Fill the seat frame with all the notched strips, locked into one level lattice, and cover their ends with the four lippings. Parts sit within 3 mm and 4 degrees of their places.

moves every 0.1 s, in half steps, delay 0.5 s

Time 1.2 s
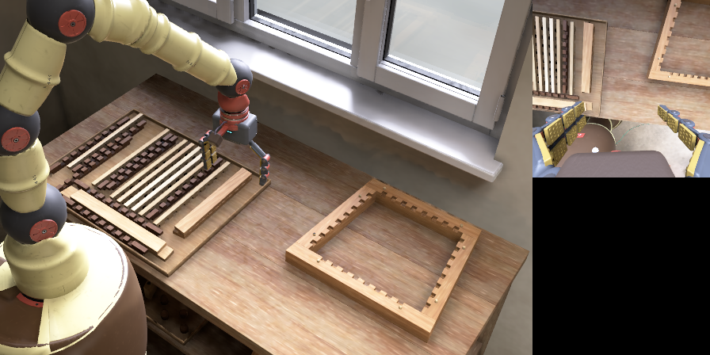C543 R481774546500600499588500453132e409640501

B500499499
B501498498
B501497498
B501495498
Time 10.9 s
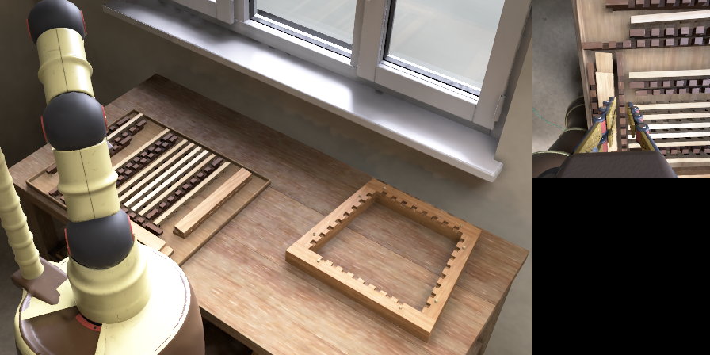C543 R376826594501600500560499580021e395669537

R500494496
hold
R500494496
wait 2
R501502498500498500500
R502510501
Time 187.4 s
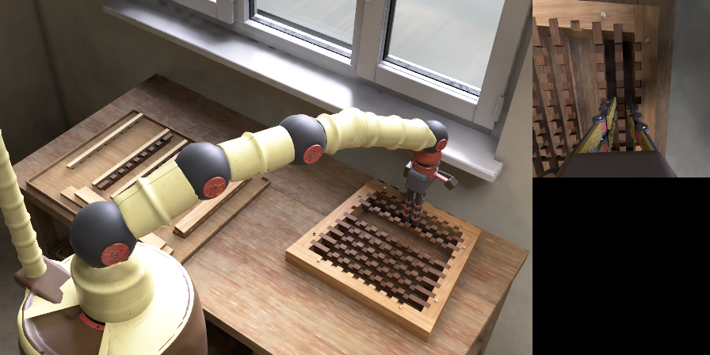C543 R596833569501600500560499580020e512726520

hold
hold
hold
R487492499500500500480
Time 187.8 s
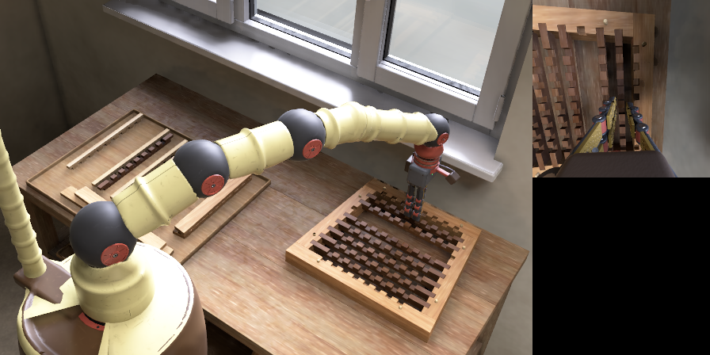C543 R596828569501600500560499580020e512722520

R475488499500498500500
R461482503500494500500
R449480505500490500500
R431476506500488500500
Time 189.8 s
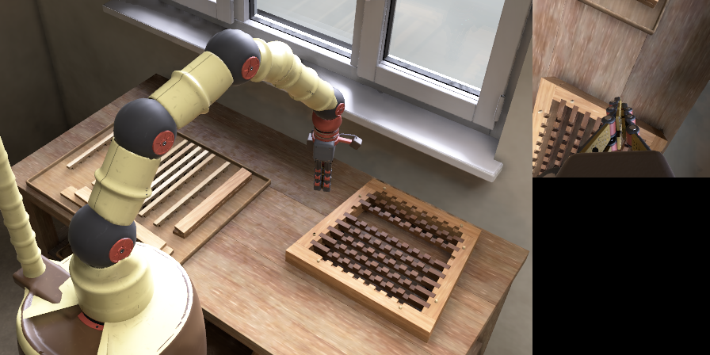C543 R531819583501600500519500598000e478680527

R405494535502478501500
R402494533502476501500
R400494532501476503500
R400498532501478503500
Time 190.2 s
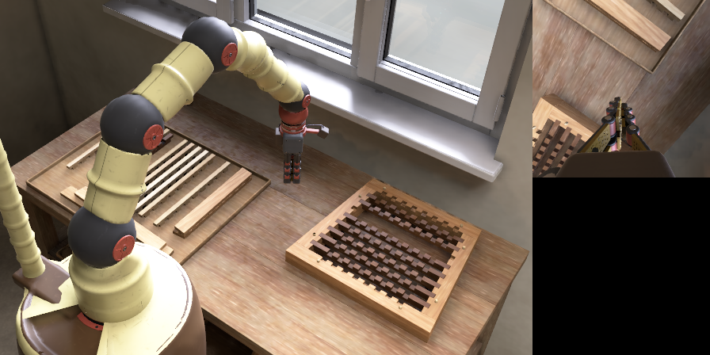C543 R510819591501600500501500600000e467676531

R404502534501478503500
R404500534502476501500
R401498535502476501500
R402496533499478502500
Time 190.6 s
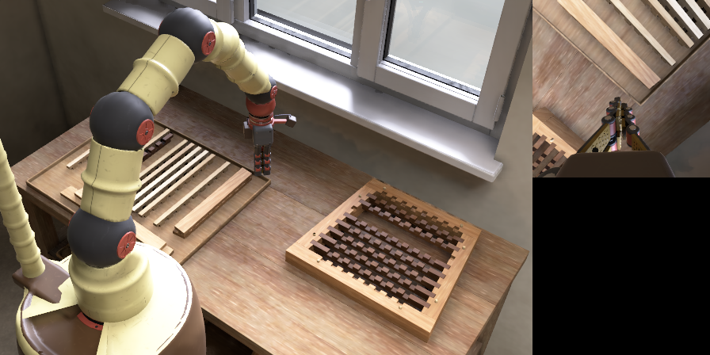C543 R490818599501600501484500599000e456673535

R404494534499478502500
R406496534502476501500
R406498531502476501500
R405500528501478503500
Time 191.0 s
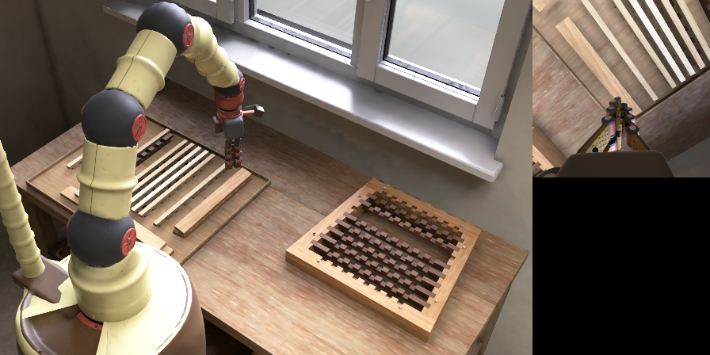C543 R469819606501600501468500595000e446673540

R402502529501478503500
R403500532502476501500
R403498536502476501500
R401498535501478503500
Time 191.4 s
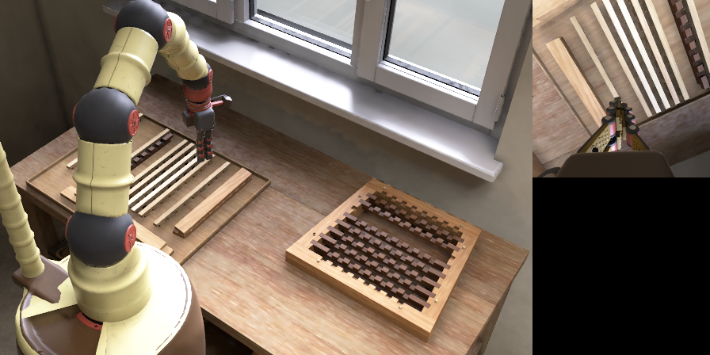C543 R449819614501600501452500588000e435673544

R402498533501478503500
R408500532500478500500
R415502531502480501500
R433518524501484503500
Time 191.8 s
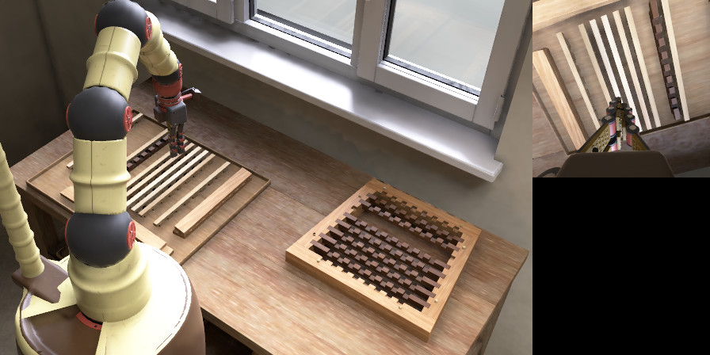C543 R428820621501600501438500578000e424675548

R452532516501488503500
R473542507502492501500
R487544502502496501500
R498540496
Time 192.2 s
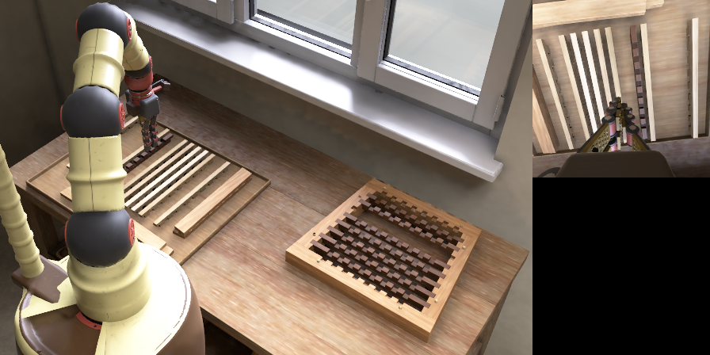C543 R408820629501600500426501567000e413680552

R499530497
R499520497
R499512497
R500504496
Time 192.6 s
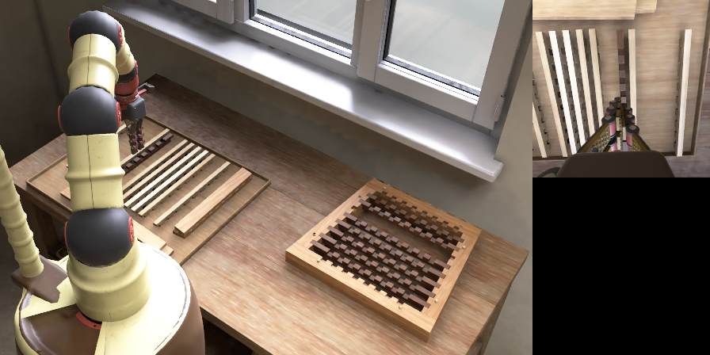C543 R399828632501600500421500561000e407687556

hold
hold
hold
hold
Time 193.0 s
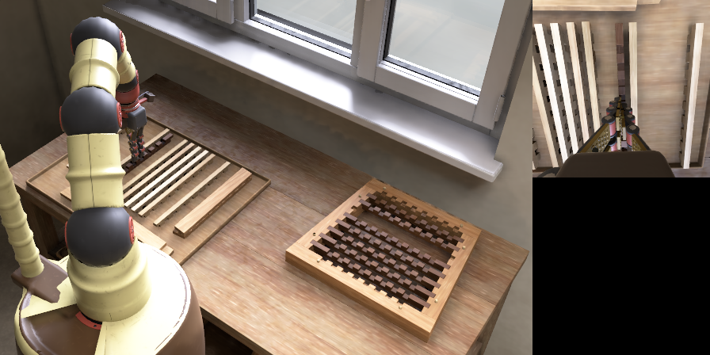C543 R398835633500600500421500561000e406692559

hold
hold
hold
hold
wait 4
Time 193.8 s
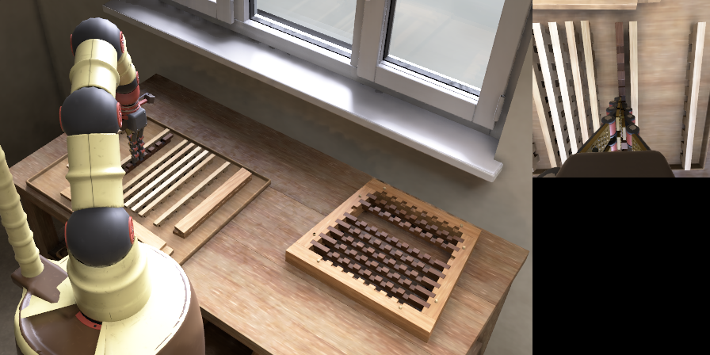C543 R398836632500600501421500561000e406692559

R502496497
R505496496
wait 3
R499500497
hold
R499502497
R501502498
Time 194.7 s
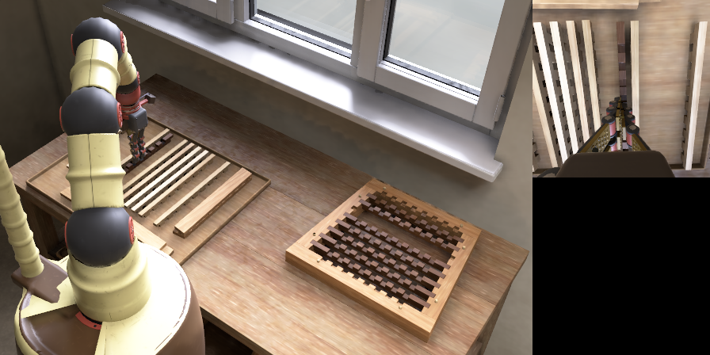C543 R399836632500600501421500561000e407692559

R502502497
R506500494
R507500492
R508500491
R506498490
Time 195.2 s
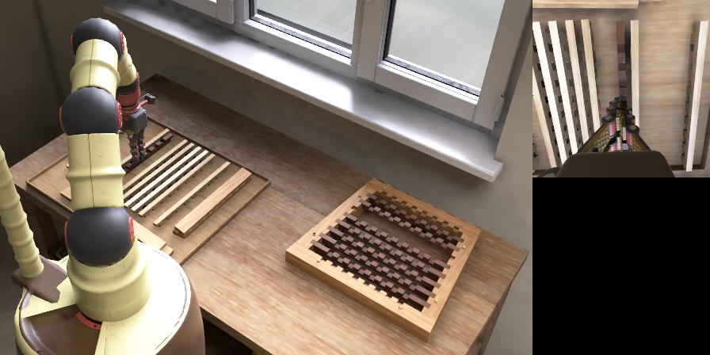C543 R399836632500600501421500561000e406692559

R506498490
R504494493
R503492495
R501488498
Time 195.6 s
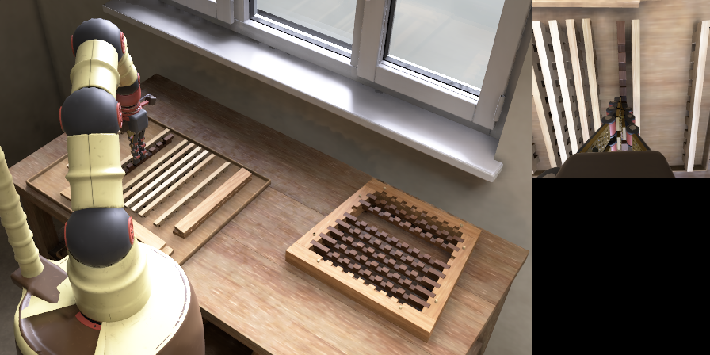C543 R399837632500600501421499561000e407692559

R500486500
R498486499
R497490501
R497492501
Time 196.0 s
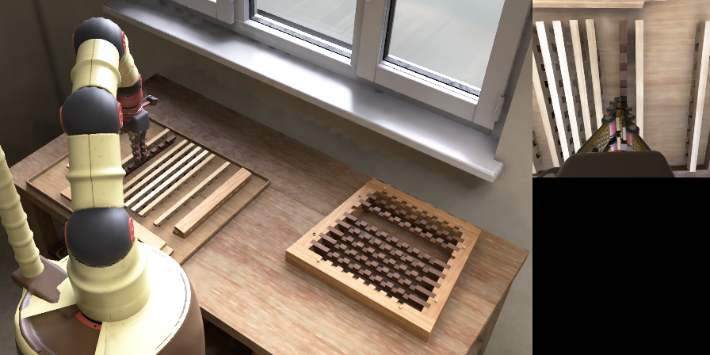C543 R401836631500600501421500561000e407692559

hold
hold
hold
R499496497500500500521
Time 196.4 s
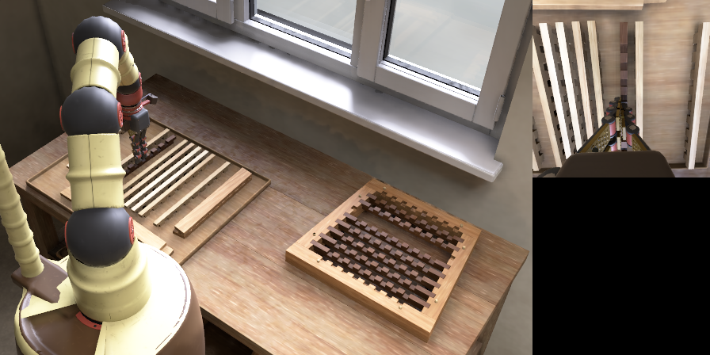C543 R401835631500600501421500561000e407691558

hold
hold
R501496498
hold
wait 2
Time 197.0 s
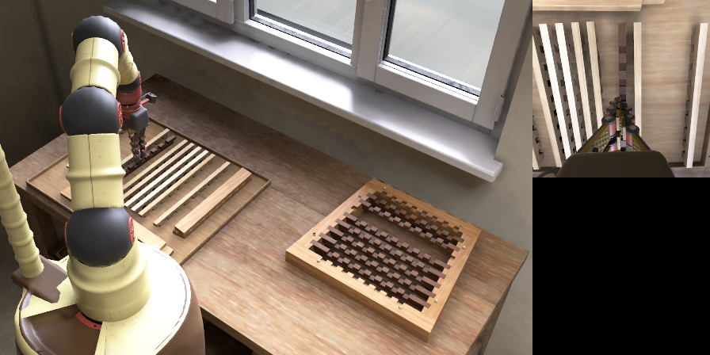C543 R400834631500600500421500561000e407691558

hold
hold
hold
hold
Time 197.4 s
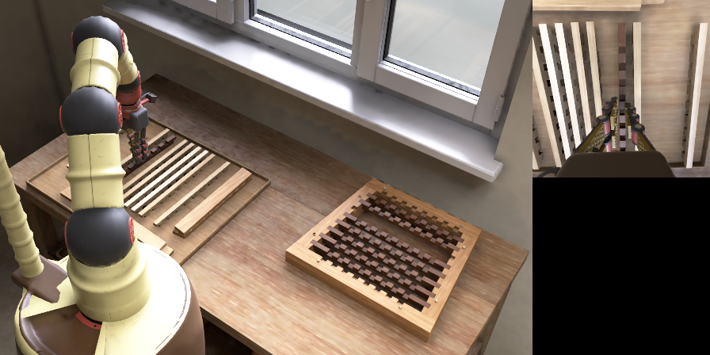C543 R400834631500600500421500561016e407691558

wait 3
R499496497
R498498496500502500500
R496500495502504501500
R496502495502506501500
R499506497
R501508498
R501508498
R501504498
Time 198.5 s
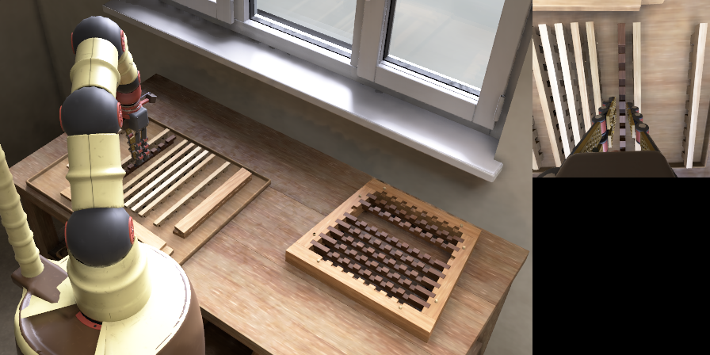C543 R400835631500600500421500561021e407691558

R502504497
R502504497
R500502496
R500500496
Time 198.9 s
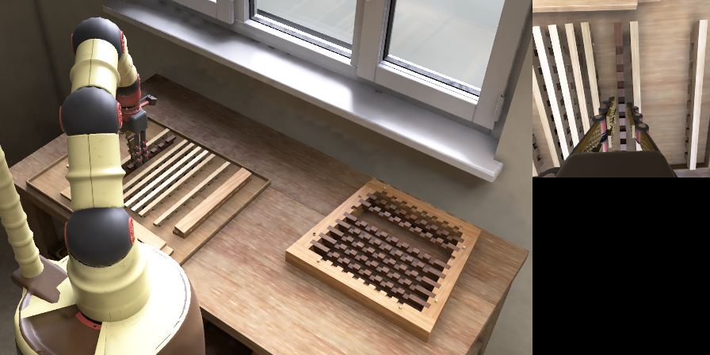C543 R399837631500600501423499563021e407692559

hold
R501496498
hold
R501496498
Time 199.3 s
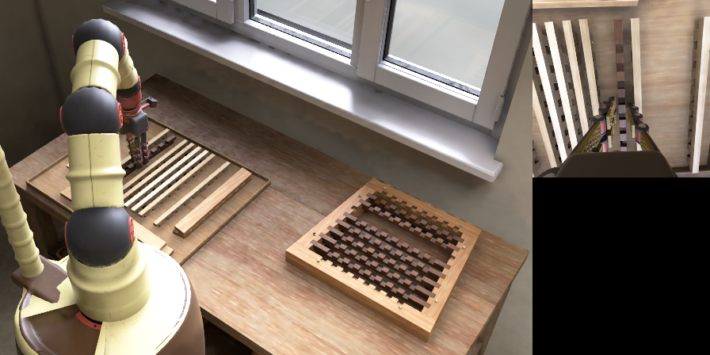C543 R400838631500600501423499563021e407693559

hold
hold
hold
R499496497500500500489
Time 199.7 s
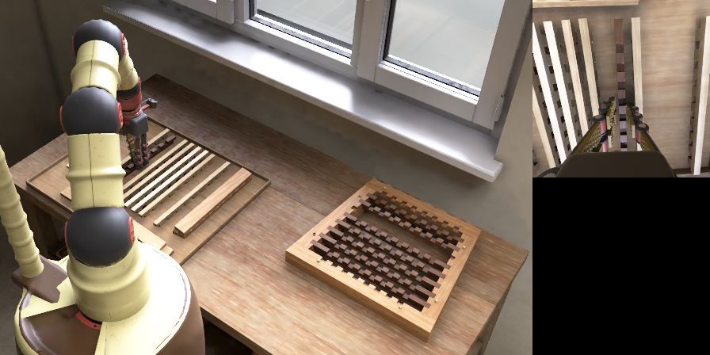C543 R399839631500600501423499563021e407693559

hold
hold
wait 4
R502496497500500500496
R502496497500500500504
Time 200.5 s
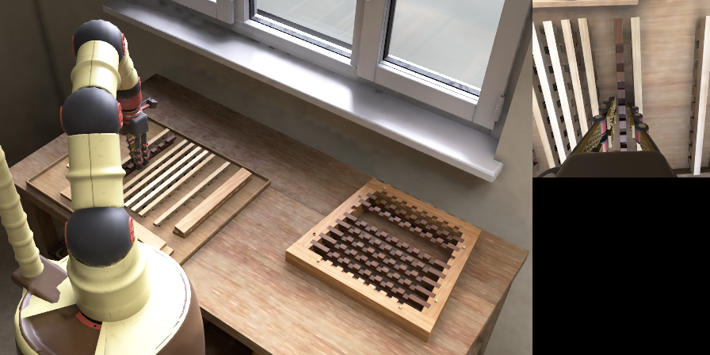C543 R399839631500600501423499563018e407694559

hold
hold
hold
R499488497
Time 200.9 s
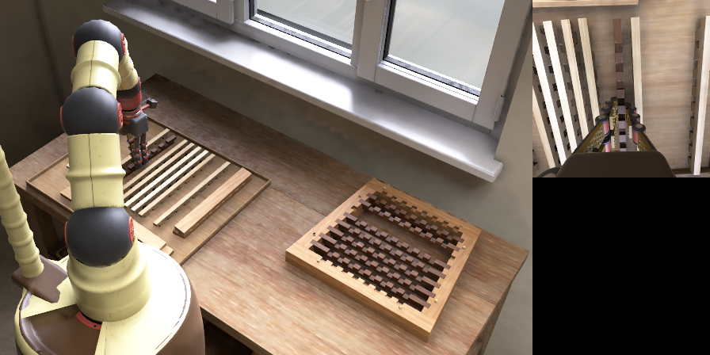C543 R399839631500600501423499563013e407693559

R501480498
R500468500
R498460499
R501446498
R510440494500502500500
R535444483500508500500
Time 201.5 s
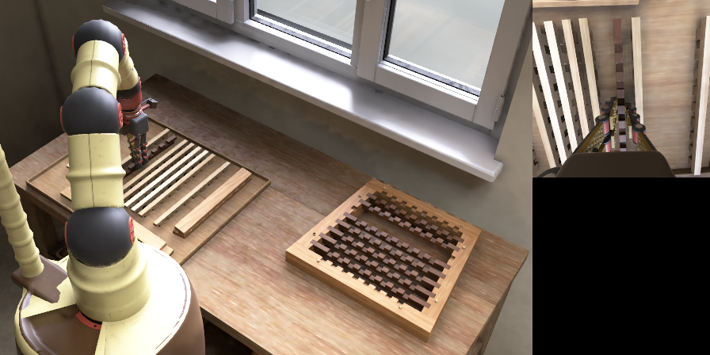C543 R400839631500600501423499563013e407693559

R560456472500514500500
R582474467500518500500
R596490463498520499500
R597494461498522499500
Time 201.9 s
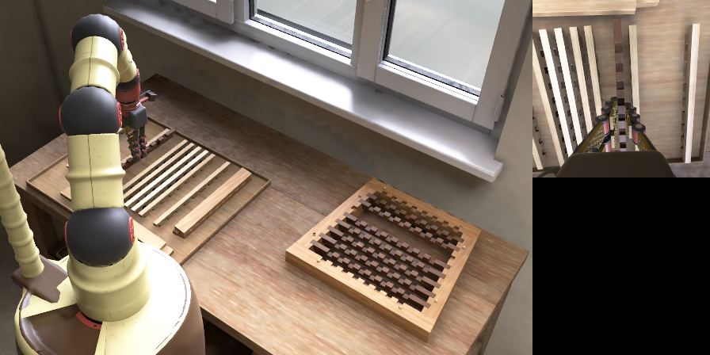C543 R399831631500600501423499563013e407688557

R591492458498522499500
R591488458501522498500
R595490456501522498500
R595494456498522499500
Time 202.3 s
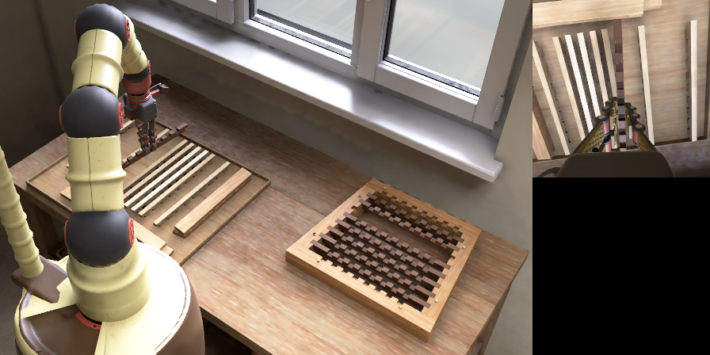C543 R411822627500600502429499570013e414680552

R592498456498522499500
R590498460498522499500
R590496460499522497500
R592496461499522497500
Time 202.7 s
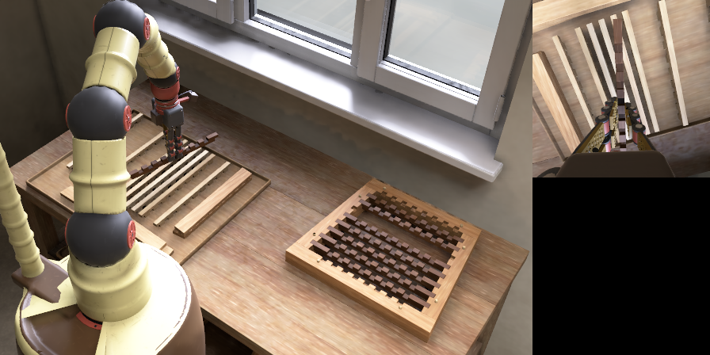C543 R430822619500600501441499580013e424675547

R593496459501522498500
R596494458500522500500
R597494457500522500500
R596494458498522499500
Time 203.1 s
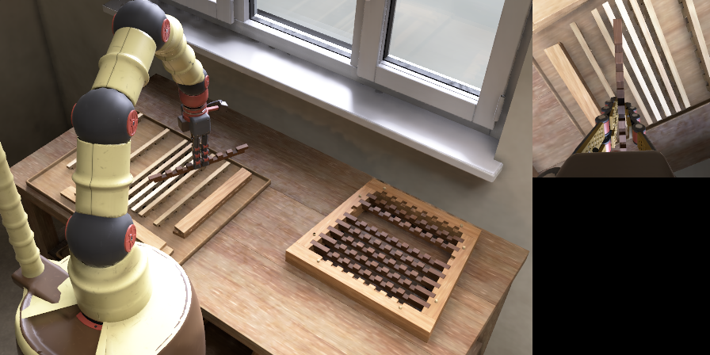C543 R450821610499600501455499589013e435673543

R594494462499522497500
R593492464499522497500
R592492461501522498500
R592492461500522500500
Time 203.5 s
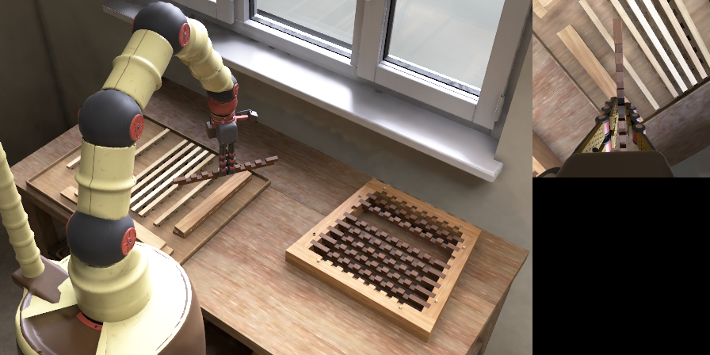C543 R469821602500600501470499595013e445672539

R595494460498522499500
R597492461499522497500
R594492462499522497500
R595492460501522498500
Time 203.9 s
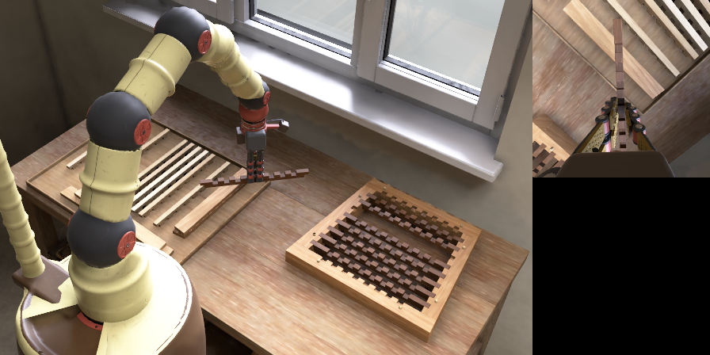C543 R489821594500600501486499599013e456672534

R596494458500522500500
R597494457500522500500
R596492458499520497500
R592492456499520497500
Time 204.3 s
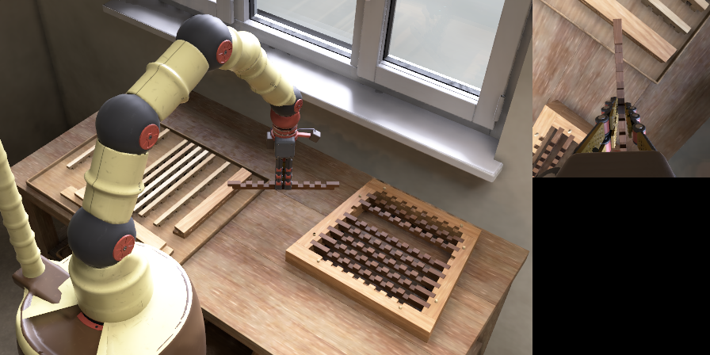C543 R509820586500600501502499600013e466674530

R590494457499522497500
R590492460500522500500
R595490465500522500500
R593494464499522497500
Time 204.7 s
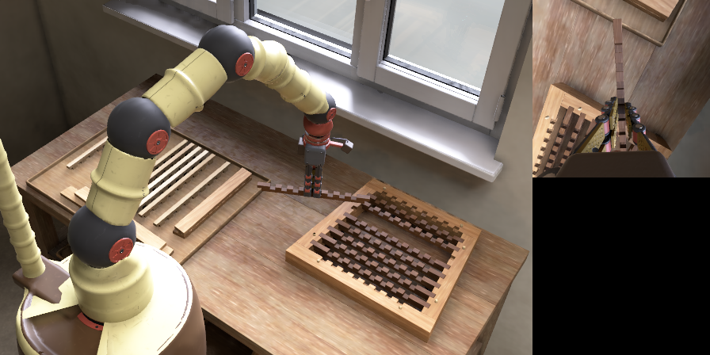C543 R529819578500600501519499598013e477677525

R588496463499522497500
R580496466499520497500
R573496470501518498500
R564498473501516498500
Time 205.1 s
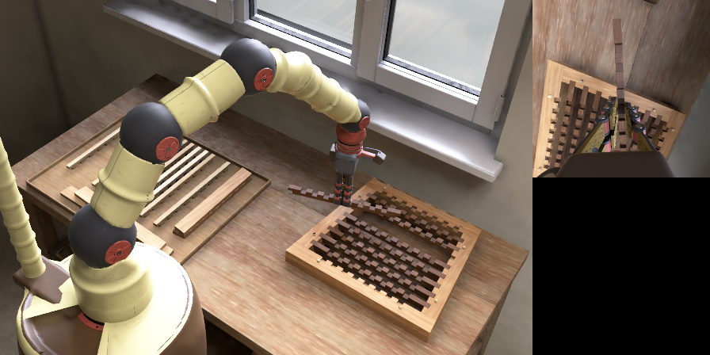C543 R549818570500600501534500594013e487682520

R558498476499514497500
R550504478499512497500
R540514479500512500500
R526526487500508500500
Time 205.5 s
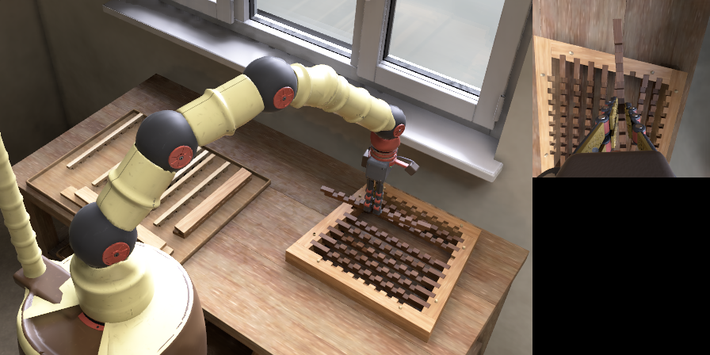C543 R569818562500600500548500588013e497689516

R515532495
R504530498
R498522496
R497514498501502498500
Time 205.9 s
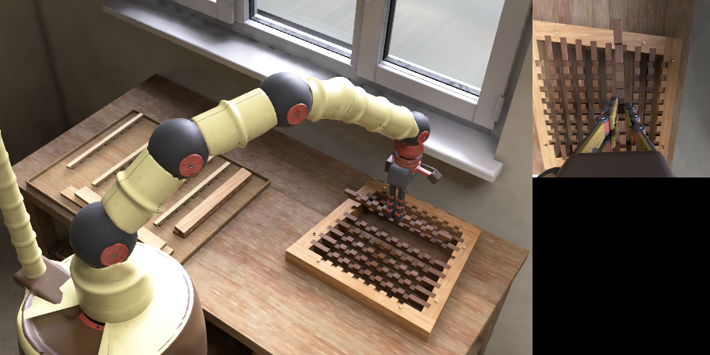C543 R582819557500600500557500582013e504696513

R497508498
R497502498
hold
hold
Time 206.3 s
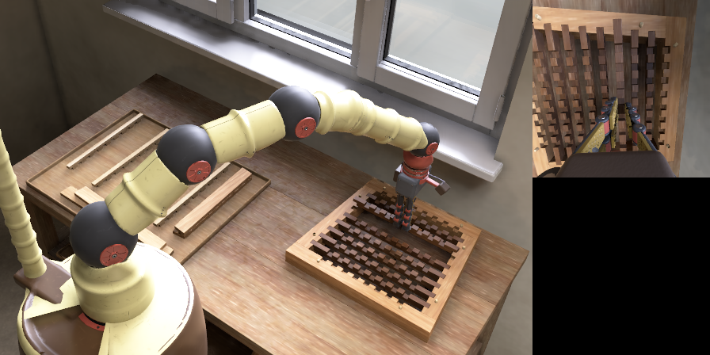C543 R586826556500600500560500580013e507703513

hold
hold
hold
hold
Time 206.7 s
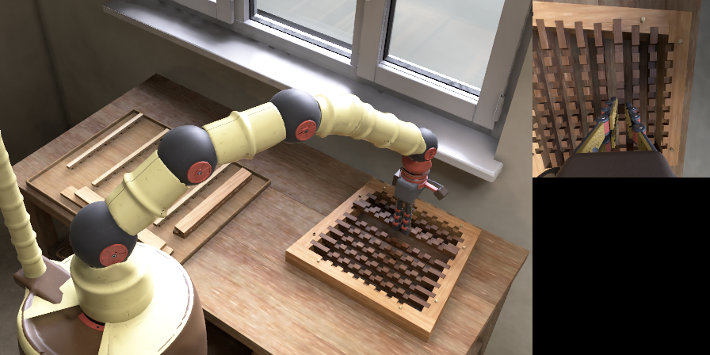C543 R586828555500600500561500579013e508705513

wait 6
R495496501
hold
hold
hold
R496494500
R496496500
R494500499
R494504499
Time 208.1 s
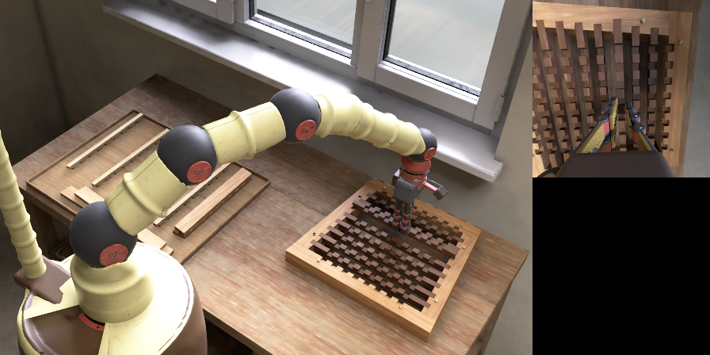C543 R586829556500600500561500579013e507704513

R497504498
R497502498
R497502498
hold
hold
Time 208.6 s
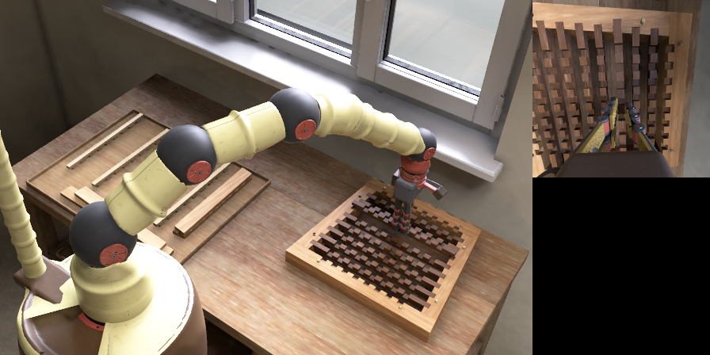C543 R585829556500600500561500579013e507704513

hold
hold
hold
hold
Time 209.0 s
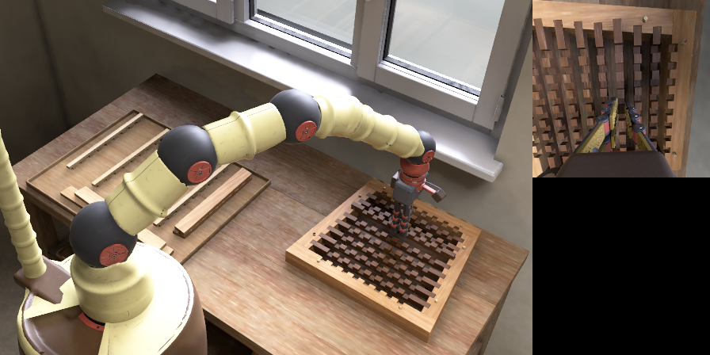C543 R585830555500600500561500579013e508705513

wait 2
R498498499
R498500499
R497500498
R497500498
R497502498
R497502498
R497502498
R496500500
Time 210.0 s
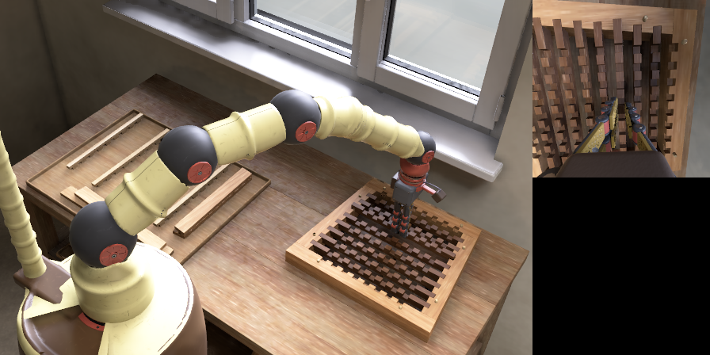C543 R585831555500600500561500579013e508706513

hold
hold
hold
hold
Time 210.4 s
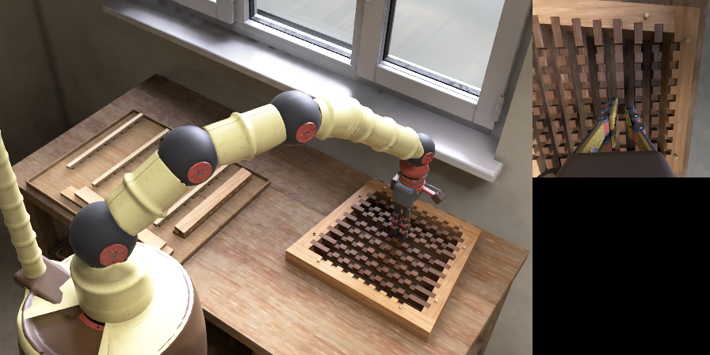C543 R585832555501600500561499579013e508706513

hold
R497498498
hold
R497502498
R497504498
R497504498
R497502498
R497500498
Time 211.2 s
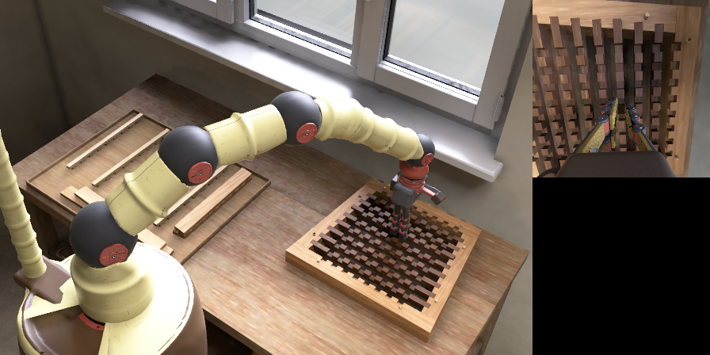C543 R585833555501600500561499579013e508706513

hold
hold
hold
hold
